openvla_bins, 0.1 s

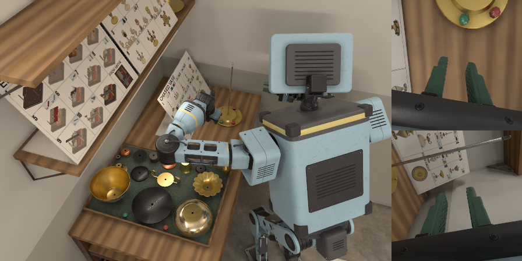R 351 -219 1603, -94 -23 27, -4 -68 -73, 29. L 86 -52 1626, 21 39 90, 84 39 -37, 27. Base. Camera 1274, -1 -67 -74

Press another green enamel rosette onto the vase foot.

128 128 128 128 128 128 67 119 136 117 129 127 126 63 128 128 128
